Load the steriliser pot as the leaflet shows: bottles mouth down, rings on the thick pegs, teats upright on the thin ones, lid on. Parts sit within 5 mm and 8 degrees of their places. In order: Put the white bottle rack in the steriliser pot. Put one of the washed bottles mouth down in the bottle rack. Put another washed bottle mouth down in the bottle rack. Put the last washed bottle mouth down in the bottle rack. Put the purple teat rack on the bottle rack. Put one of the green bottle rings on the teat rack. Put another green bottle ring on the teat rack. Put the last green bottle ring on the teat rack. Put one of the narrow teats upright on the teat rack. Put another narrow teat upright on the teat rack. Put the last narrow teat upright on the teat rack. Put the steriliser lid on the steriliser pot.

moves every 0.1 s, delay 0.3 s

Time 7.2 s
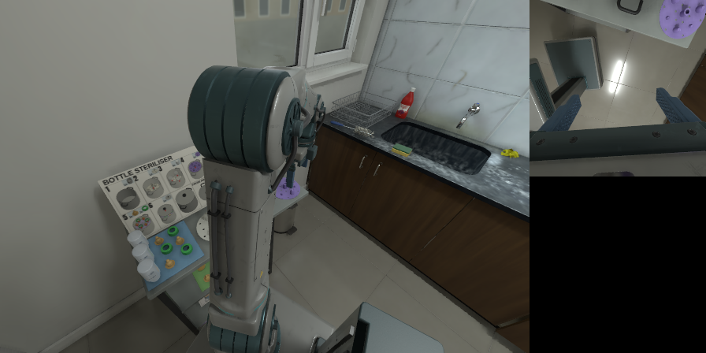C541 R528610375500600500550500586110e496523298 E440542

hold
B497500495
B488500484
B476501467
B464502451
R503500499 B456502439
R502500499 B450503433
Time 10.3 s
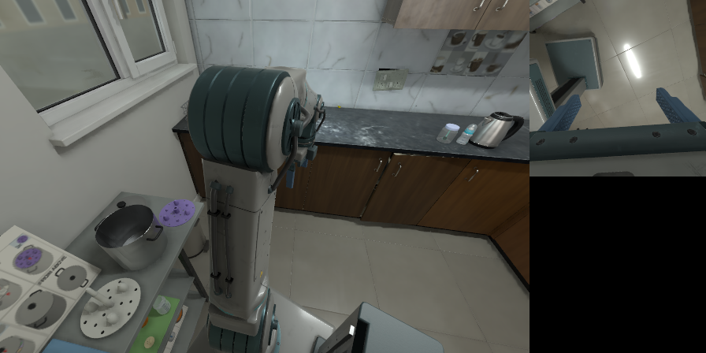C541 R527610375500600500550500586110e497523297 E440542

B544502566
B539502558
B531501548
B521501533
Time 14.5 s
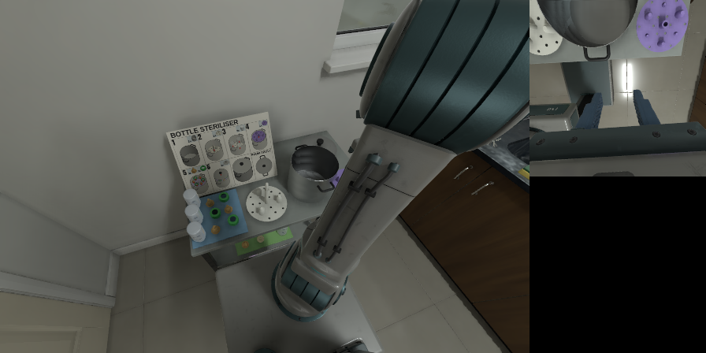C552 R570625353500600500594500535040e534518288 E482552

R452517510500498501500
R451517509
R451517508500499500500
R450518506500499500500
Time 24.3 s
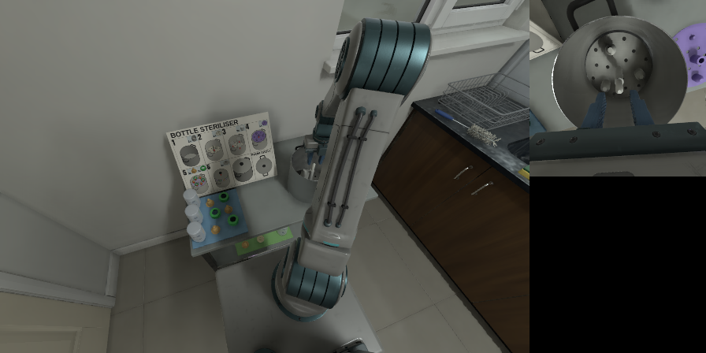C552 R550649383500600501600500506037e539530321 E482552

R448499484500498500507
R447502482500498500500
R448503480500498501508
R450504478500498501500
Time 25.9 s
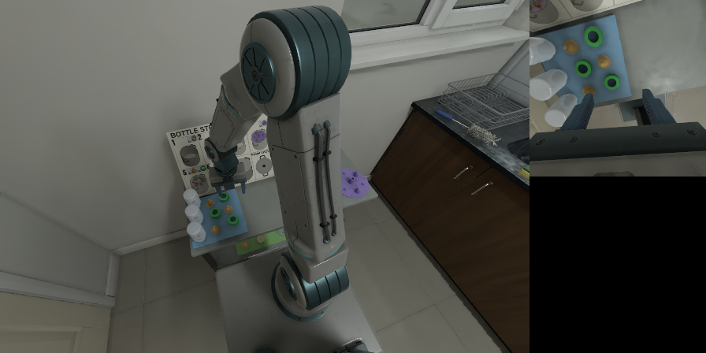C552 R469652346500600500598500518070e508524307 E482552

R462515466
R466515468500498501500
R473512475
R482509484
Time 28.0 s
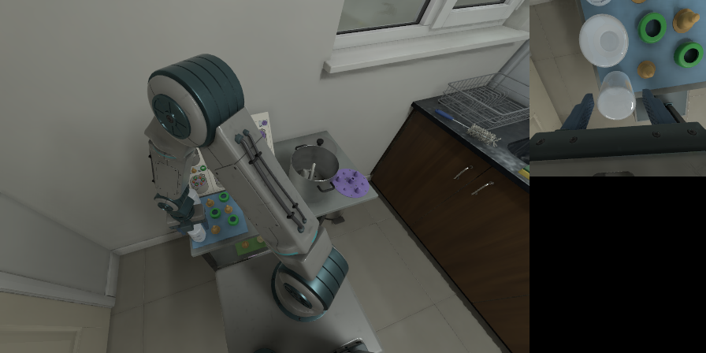C552 R438672322500600500597500524070e478537309 E482552

R500494500
R500485500
R500473501
R499464501
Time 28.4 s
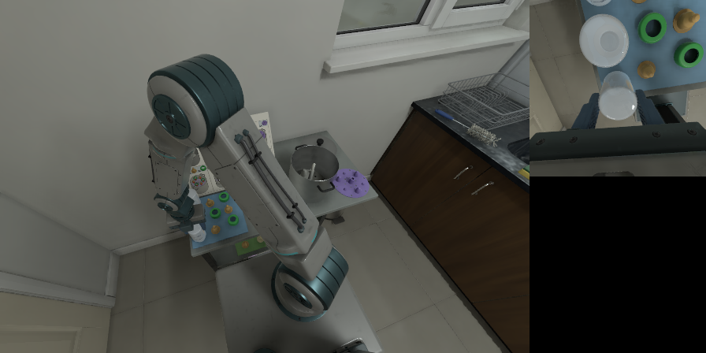C552 R438672322500600500597500524051e478537309 E482552

R498464501
R499472500
R499483500
R500493500
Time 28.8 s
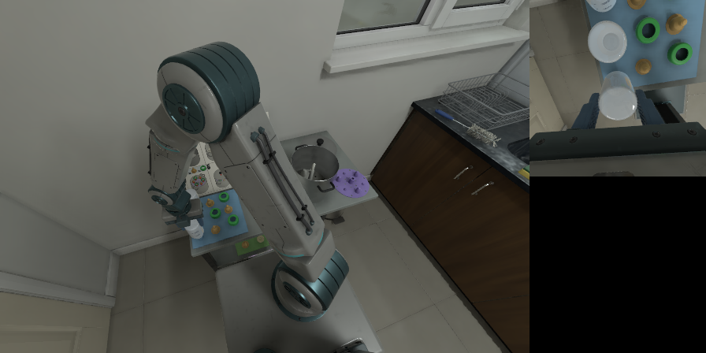C552 R438660322500600500597500524051e488529305 E482552

R500498500
R500500500
hold
R504498504
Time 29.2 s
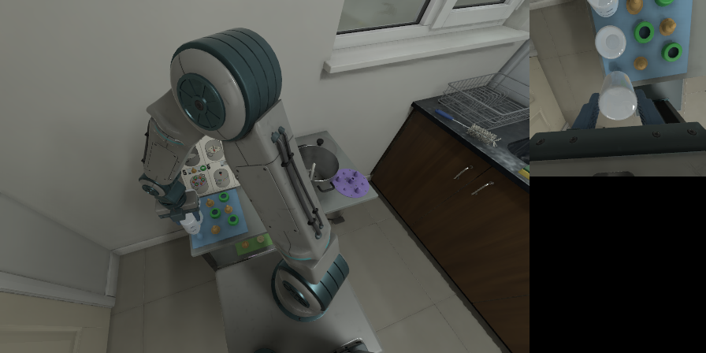C552 R438654322500600500597500524051e491528303 E482552

R512495510
R522490517
R532485524500499500500
R539483529
R543484531
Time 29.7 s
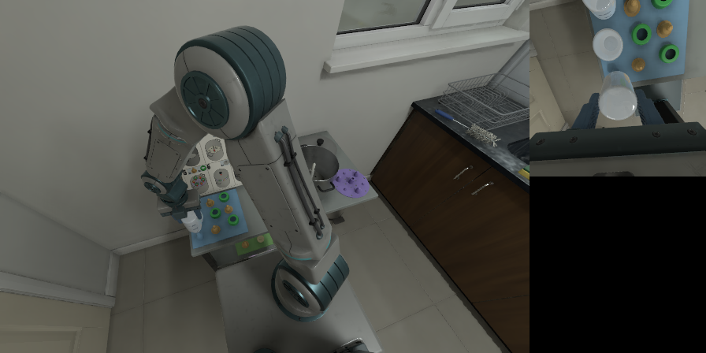C552 R441652325500600500597500524051e495526303 E482552

R543484531500499500500
R543484531
R543484532
R543485533500499499500
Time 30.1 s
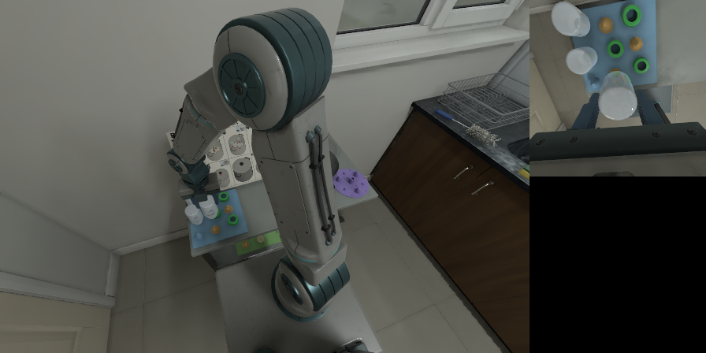C552 R458646337500600500597500525051e507522301 E482552

R542485533
R542484532500499500500
R543483531500499500500
R544483532
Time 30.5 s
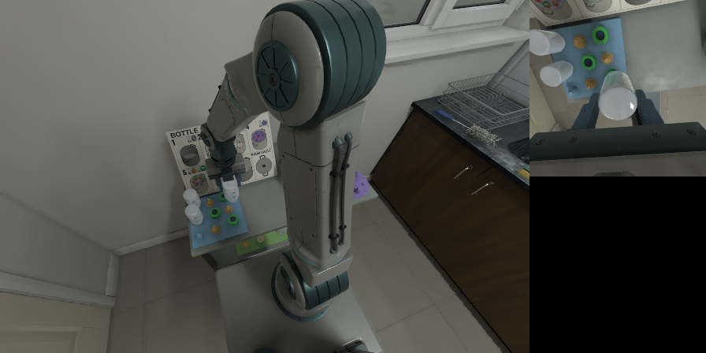C552 R473640349500600500596500526051e513520299 E482552

R545485532500499499500
R544487531
R544487529500499500500
R546488529
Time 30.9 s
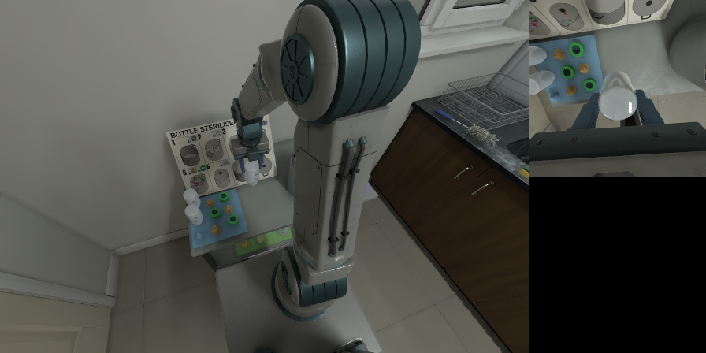C552 R492633363499600500596501528051e519520299 E482552

R547489530500499499500
R546490532500499499500
R546492532
R546495530501499500500
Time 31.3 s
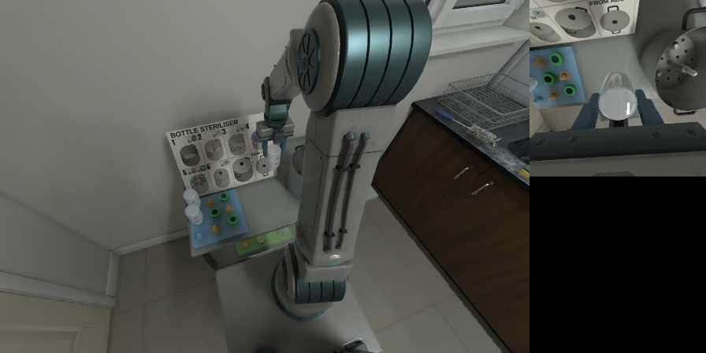C552 R511627375499600500596501529051e523521303 E482552

R546500528e518510522
R543504525500499500500
R535512519
R522520513
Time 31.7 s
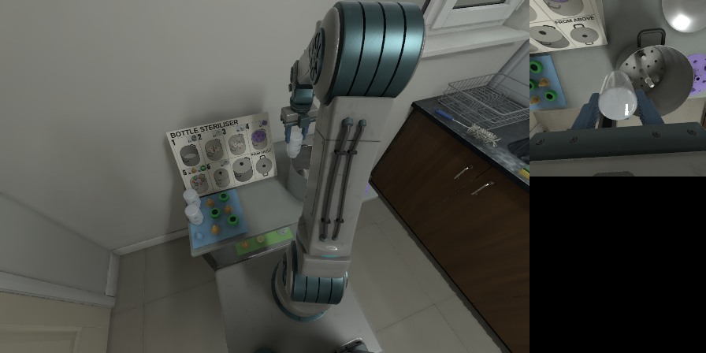C552 R533624390500600500595500531051e530525314 E482552

R511532508501499499500
R504544504
R500553502
R499554500
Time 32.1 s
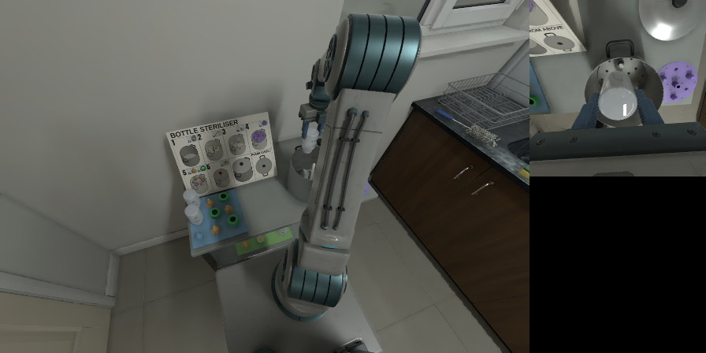C552 R545628397499600499595501531051e534529320 E482552

R499550500
R499543499
R499536499
R499530499
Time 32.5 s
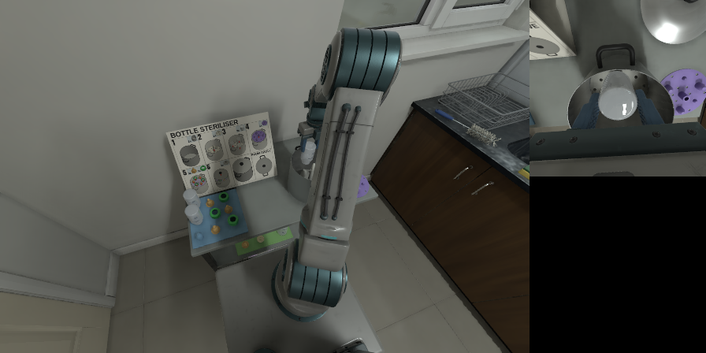C552 R546652398500600500595500532051e537538333 E482552

R499524500
R500516499
R500508499
R500502499
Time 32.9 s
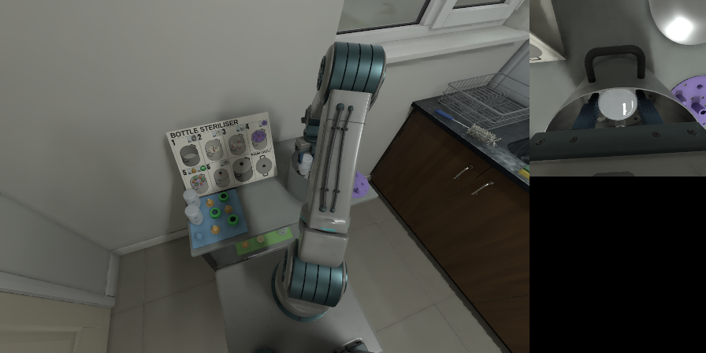C552 R546666398500600500595500532051e538543339 E482552

hold
R500500500
hold
R500500500500500500514
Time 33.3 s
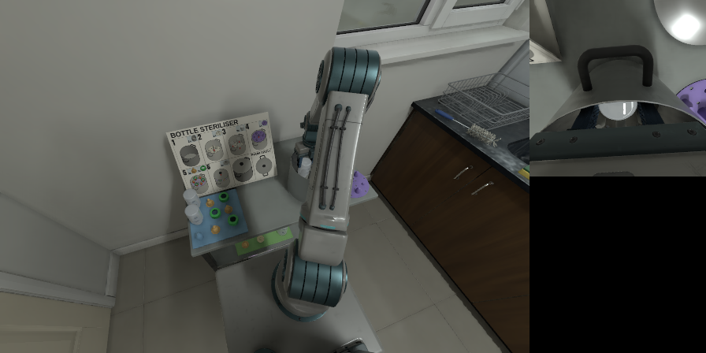C552 R546670398500600500595500532051e538545341 E482552

R500500500500500500512
hold
hold
R501494500
R501483500
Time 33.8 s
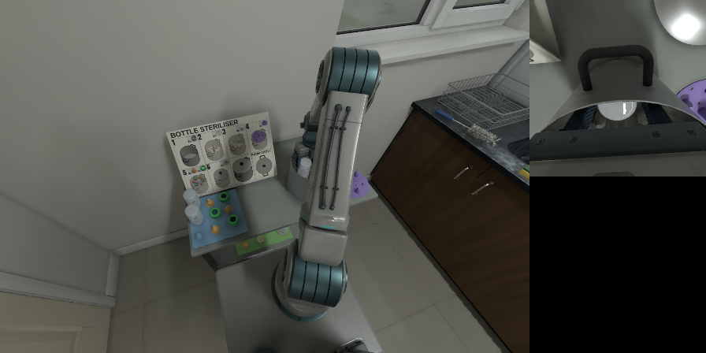C552 R546670398500600500595500532065e538545341 E482552

R501468500
R502455499
R500453499
R496461499
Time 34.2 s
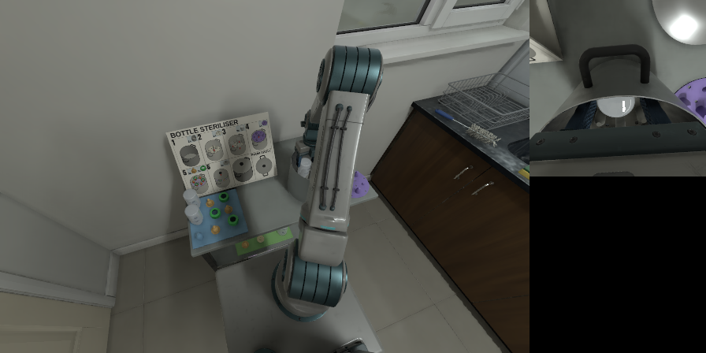C552 R546666398500600500595500532063e538541337 E482552

R484473494499499500505
R469482485499497500500
R458490477500496500500
R454496476500496500500
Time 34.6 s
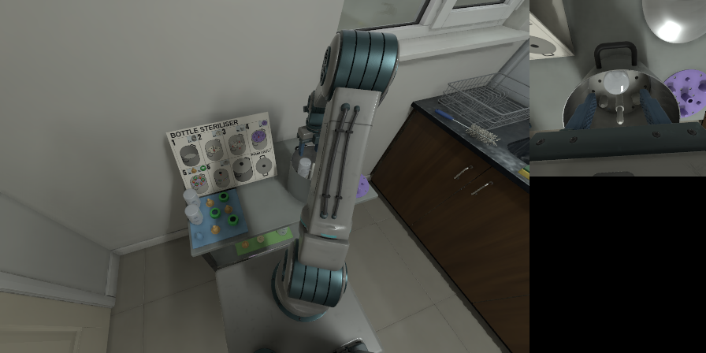C552 R546649398500600500595500532063e536535330 E482552

R453500476500496500500
R453502476500496501500
R452503475500496501500
R451504475500496500500
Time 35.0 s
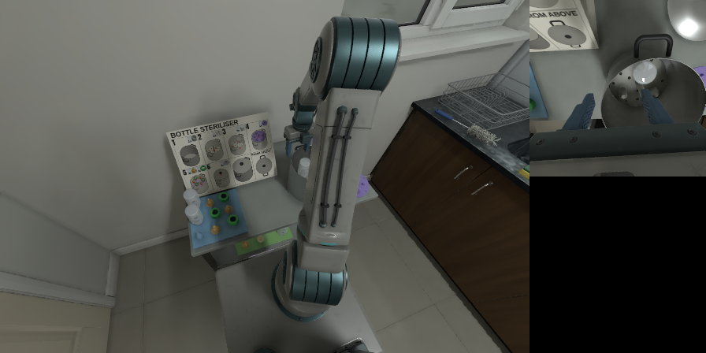C552 R528644388500600500593500538068e527528320 E482552

R450504475500495500505
R450504474499495500500
R452505475499496500500
R453506476500496500500
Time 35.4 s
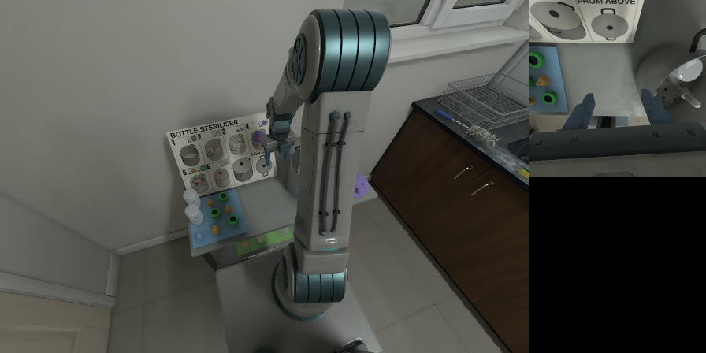C552 R510645379500600500591500542068e522526316 E482552

R453507477500496501500
R452508476500496501500
R450509475500496500503
R450510474500496500500
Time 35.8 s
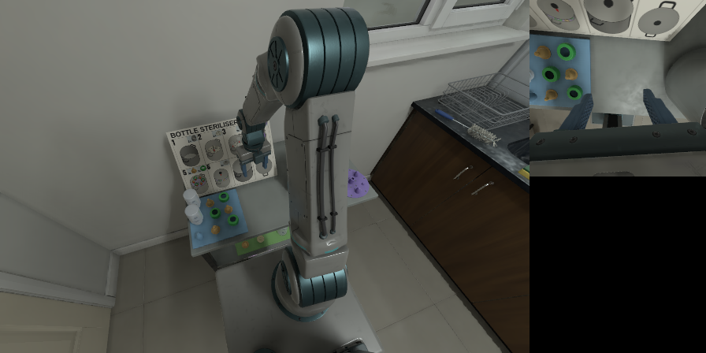C552 R489647368500600500588500548073e514525313 E482552

R452512474500496500494
R454513475500496501500
R453513475500495501500
R453514476500495500500
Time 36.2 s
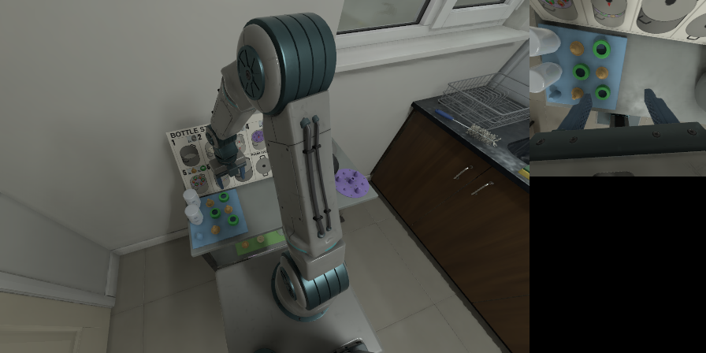C552 R466652356500600500584500554075e502528313 E482552

R456515477500496500500
R461516479499497500500
R470513483500497501500
R481509489500498501500
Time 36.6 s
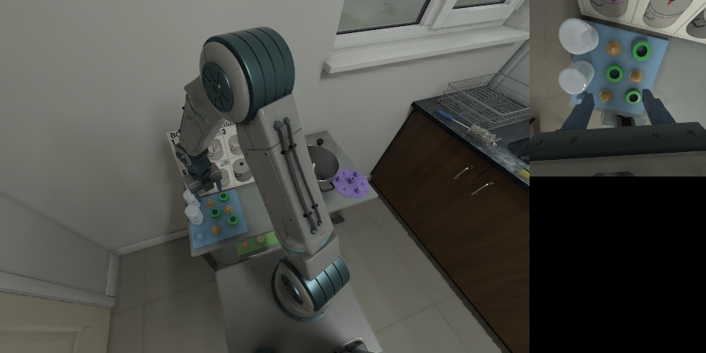C552 R446658346501600500580499559070e490532313 E482552

R490505494
hold
hold
hold
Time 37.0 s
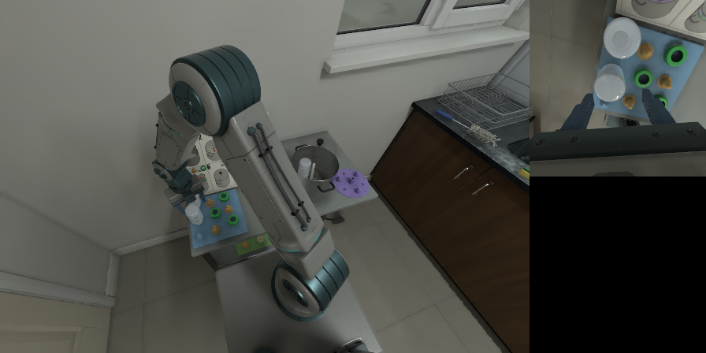C552 R435663340500600500578500562070e484536314 E482552

hold
hold
R496511500
R492521500
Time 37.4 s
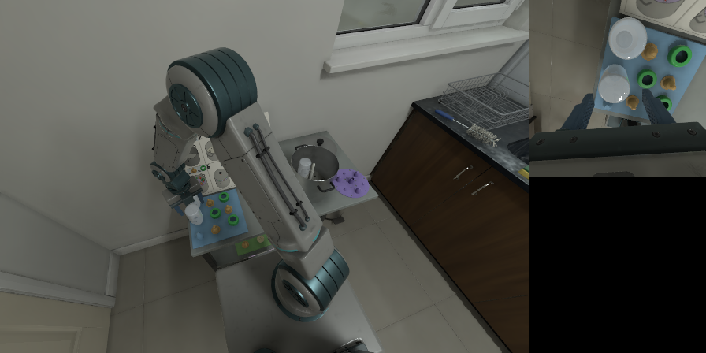C552 R434663339500600500578500562070e483536314 E482552

R493523500
R497518501
R500509500
R500503500
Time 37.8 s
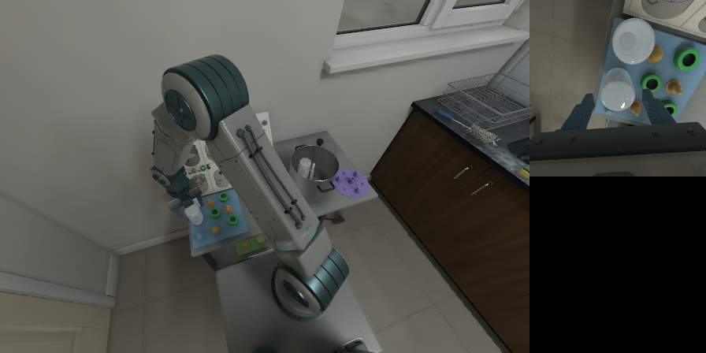C552 R432670339500600500578500562070e479540316 E482552

hold
R501500500500500500469
hold
hold
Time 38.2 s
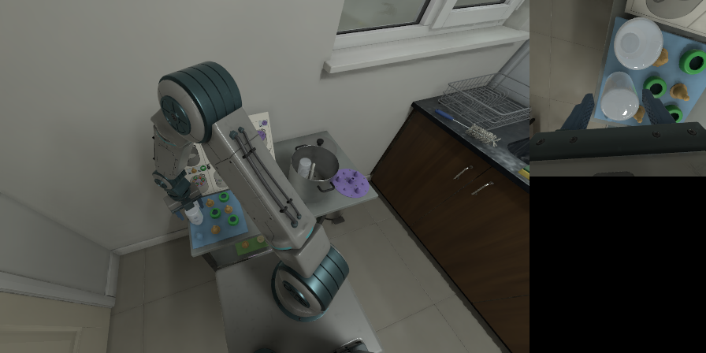C552 R431672339500600500578500562070e477542317 E482552

hold
R500498500
R500490500
R501479500
R501468499
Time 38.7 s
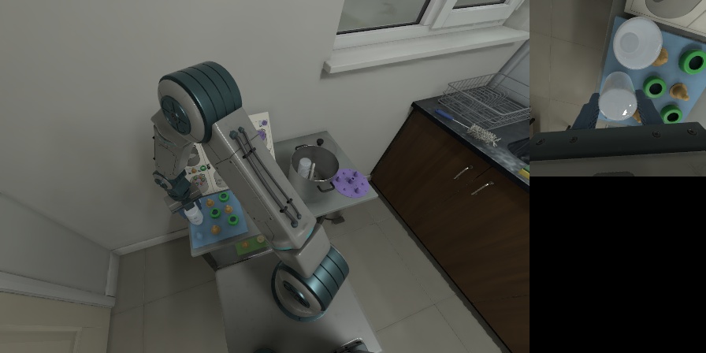C552 R431672339500600500578500562050e477542317 E482552

R501463498
R501468499
R501477500
R501489501
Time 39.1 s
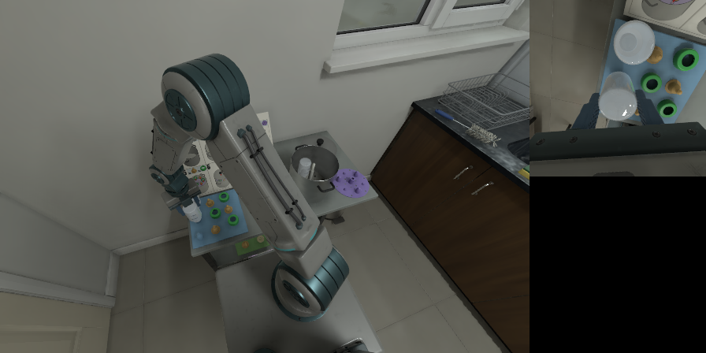C552 R432662339500600500578500562050e483535312 E482552

hold
R500500500
hold
R501498500500499500500
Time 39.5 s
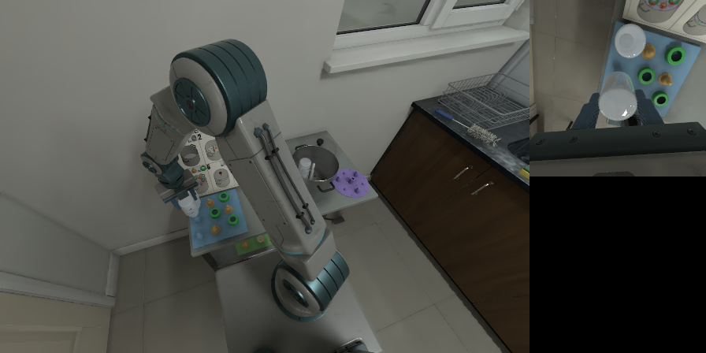C552 R432654339500600500578500562050e486533310 E482552

R508491502500498500500
R518484506500497500500
R533479512500496500500
R545478517500494500500
R551479518500493500500
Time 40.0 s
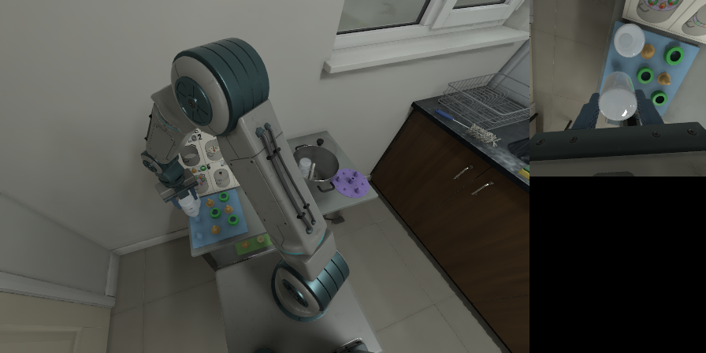C552 R434652340500600500577500564050e490530309 E482552

R553481517500493499500
R553483516500493499500
R552484516500493500500
R552484516500494500500
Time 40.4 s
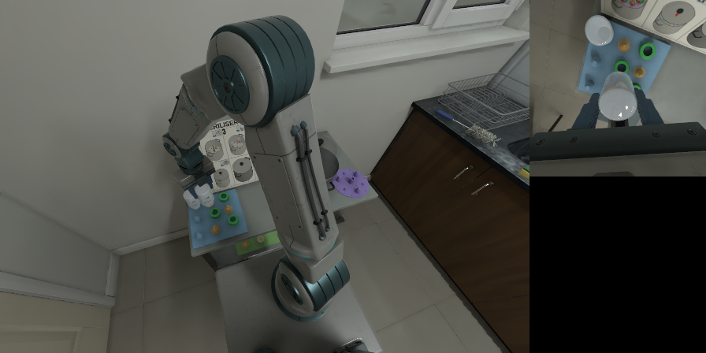C552 R453643347499600500571500570050e504524304 E482552

R551484517500494499500
R551485517500493499500
R552487517500493499500
R554488517500493500500
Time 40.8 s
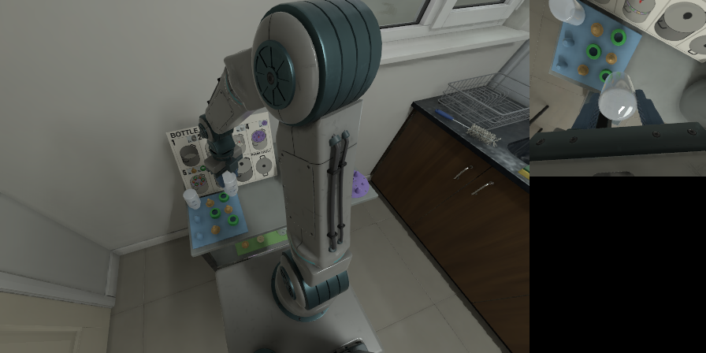C552 R473637353499600500565501576050e513520299 E482552

R553488517500493500500
R553488517500493499500
R553489516500493499500
R552490516500494500500
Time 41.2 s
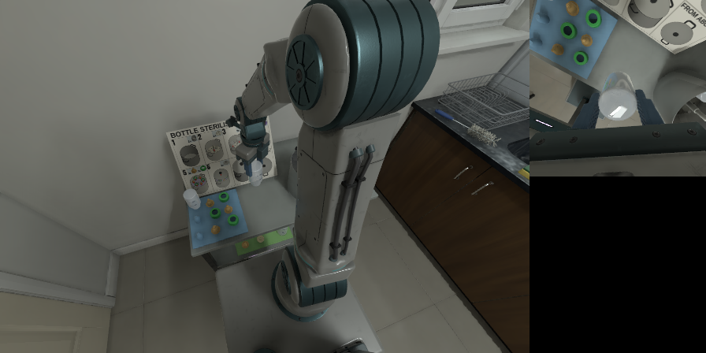C552 R495631360499600500557500582050e520519295 E482552

R552491515500494500500
R554493516500493499500
R557494518500493499500
R556496518500493500500
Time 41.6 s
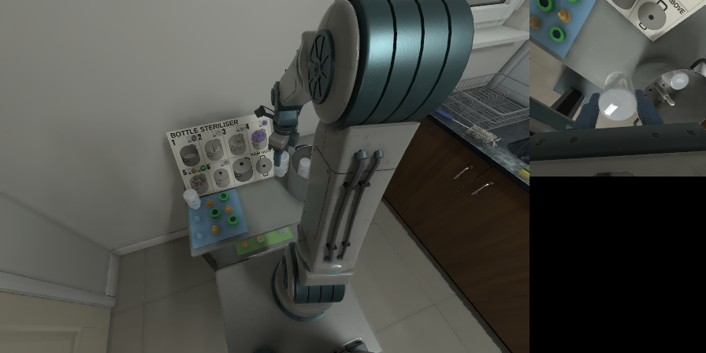C552 R517626367499600500548501588050e524518294 E482552

R554498517501493500500
R552502516501494499500
R549506516500494499500
R538514514500495500500
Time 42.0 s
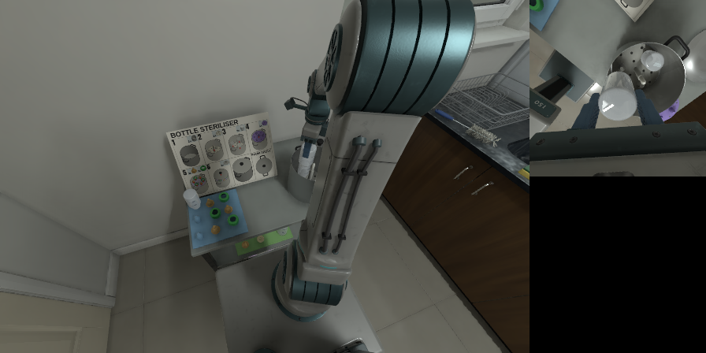C552 R544623375499600499538501593050e531520301 E482552

R525523510500496500500
R512536504501497499500
R504548502
R500554502
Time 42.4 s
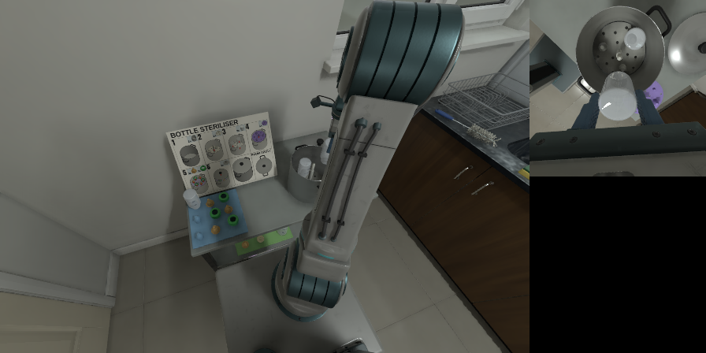C552 R561626381499600499531501595050e536523309 E482552

R499554503500500500500
R498550501
R498543500
R499535499
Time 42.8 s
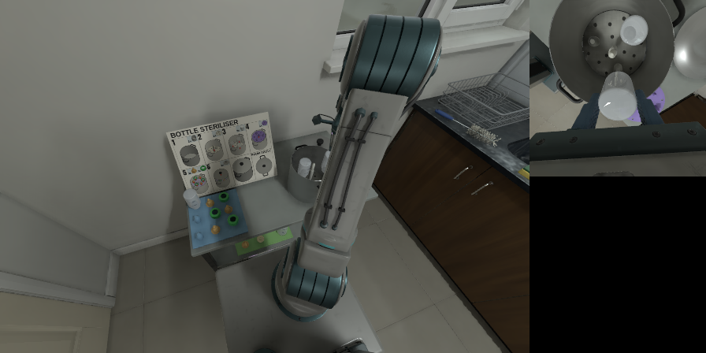C552 R564648382500600500528500596050e541531323 E482552

R500529499
R500520499
R500512499
R500505500
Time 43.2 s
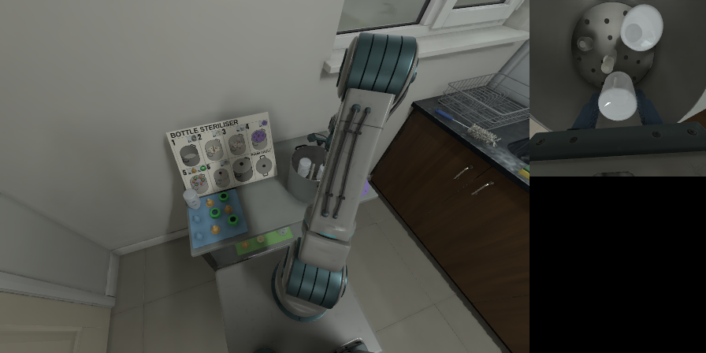C552 R564664382500600500528500596050e544537331 E482552

hold
hold
hold
R500500500500500500514
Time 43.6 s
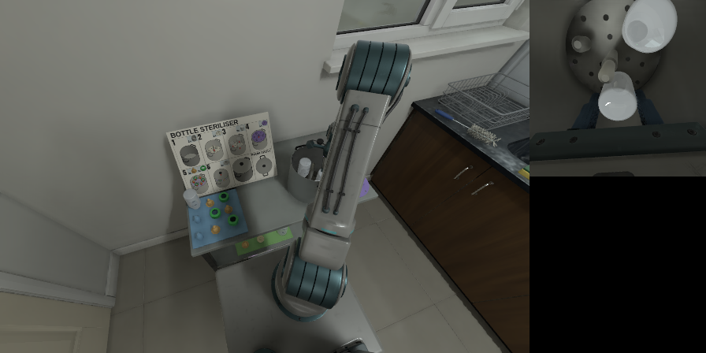C552 R564670382500600500528500596050e545540334 E482552

R500500500500500500513
hold
hold
R500494500
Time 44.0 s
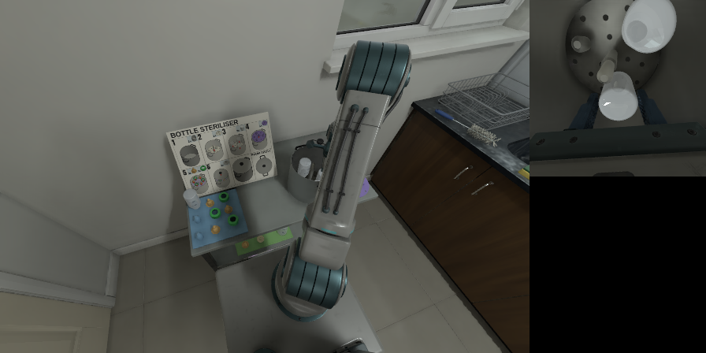C552 R564670382500600500528500596064e545540334 E482552

R500483501
R500469501
R500456501
R499453500500501500500
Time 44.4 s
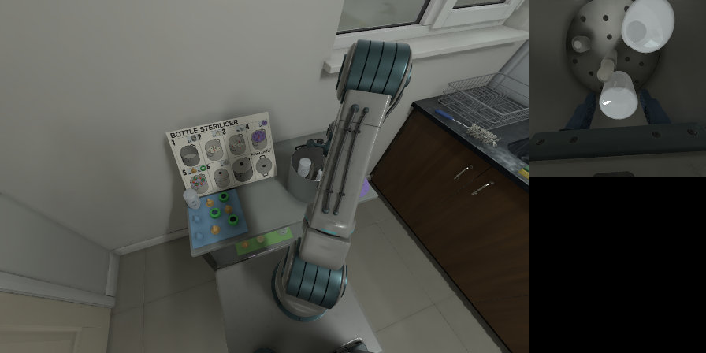C552 R564667382500600500528500596063e544539332 E482552

R497460498500502500500
R487471496500505500504
R471479494500507500500
R456486491500509500500
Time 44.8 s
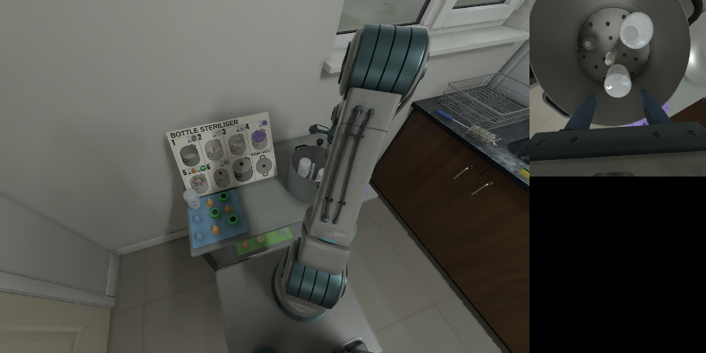C552 R563651383500600500529500596063e542532324 E482552

R448492489500510500500
R445498488499510500500
R446503489499510501500
R447506490500511501500
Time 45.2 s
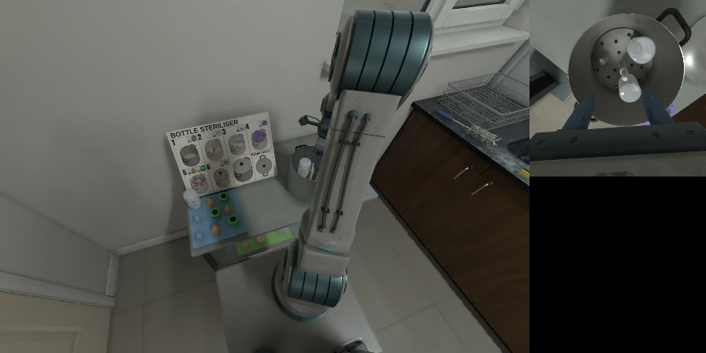C552 R550643379500600500539499592067e535526316 E482552

R448507491500511500500
R448507491500510500505
R448508489500510500500
R448508489500511501500
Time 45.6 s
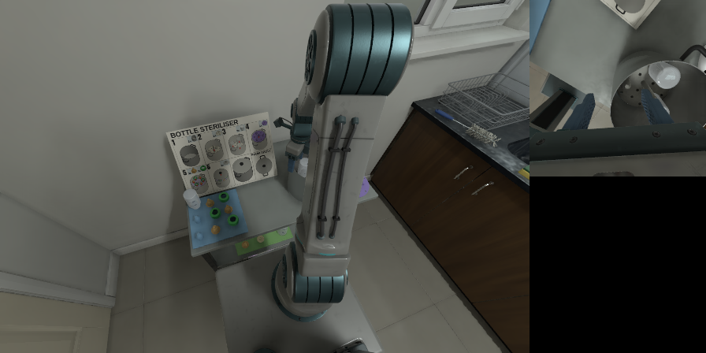C552 R527644375500600500553500585067e526524312 E482552

R447509489500511501500
R446511490500510500500
R446511491500510500500
R447510491500511501503
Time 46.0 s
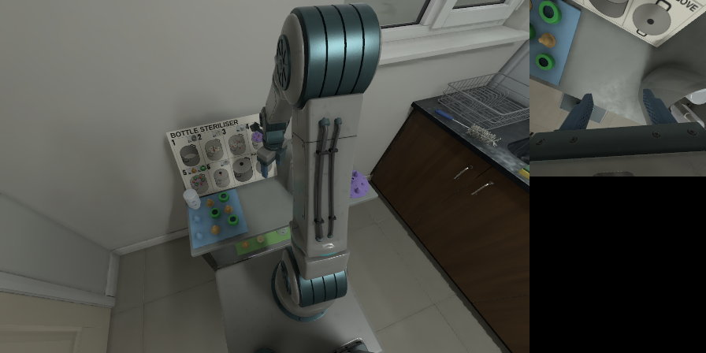C552 R502648370500600500567500574072e515525312 E482552

R447510492500511501500
R447511492500510500495
R446512491500510500500
R445511491500511501500
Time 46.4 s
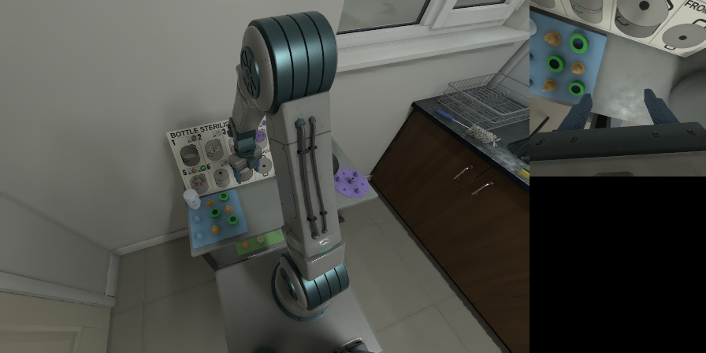C552 R479652366500600500578500562075e504528314 E482552

R444510491500511501500
R444510491500510500500
R445510490500510500500
R448510490500510501500
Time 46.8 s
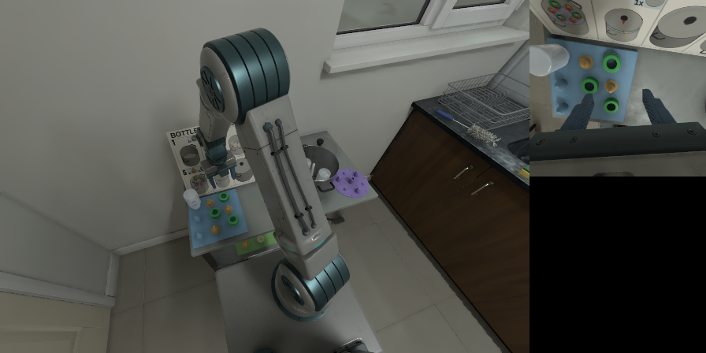C552 R458657363500600500586500551070e494532315 E482552

R453511492500509501500
R463509494500507501500
R477506497500505500500
R490502499
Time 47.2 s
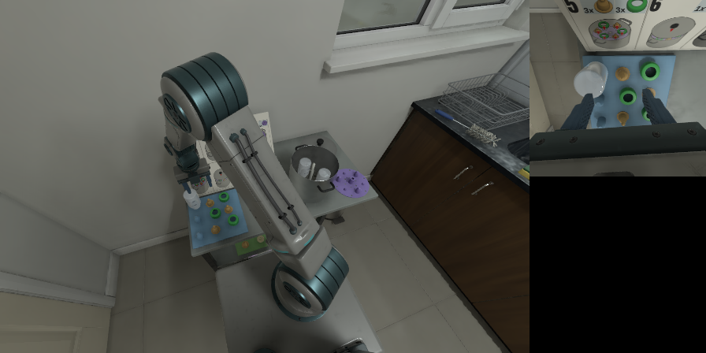C552 R435661359500600500593500538070e480539315 E482552

hold
hold
hold
hold
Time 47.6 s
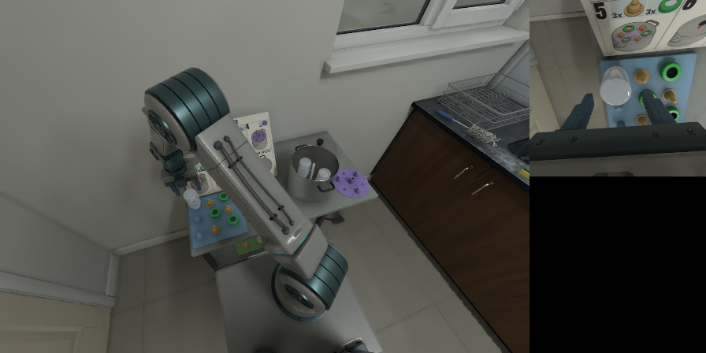C552 R427663357500600500595500532070e472543314 E482552

hold
hold
R501500500
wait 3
R498511500
R496521500
R496523500
R499517499
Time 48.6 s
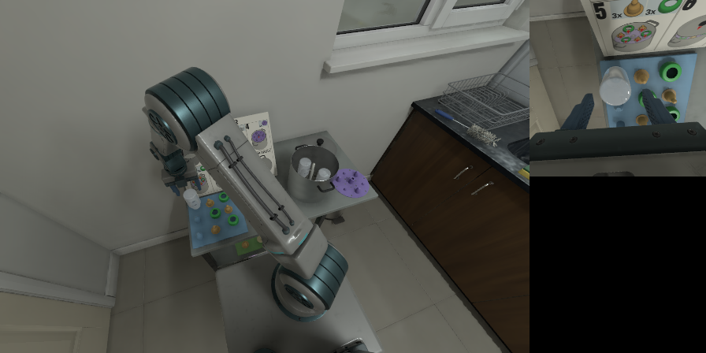C552 R427663357500600500595500532070e473543314 E482552

R501509499
R501504500
hold
R500500500500500501469
